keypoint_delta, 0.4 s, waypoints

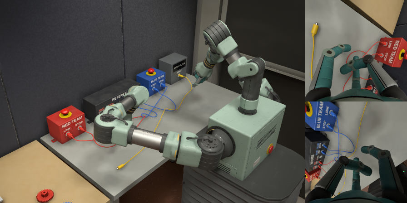R 236 857 1591, -36 87 35, 63 50 -59, 33, tips 0 28 102, 20 11 146, -19 12 147. L -191 914 1187, -56 82 -13, -80 -58 -15, 33, tips 0 -29 102, 20 -12 147, -19 -11 146. Base. Camera 1027, 0 53 85, 100 -1 0

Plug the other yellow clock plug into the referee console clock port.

R500500500503502498498498503t500500500i499499499m500500500 L559554462540492408516496450t500500500i500500500m500500500 B500500500
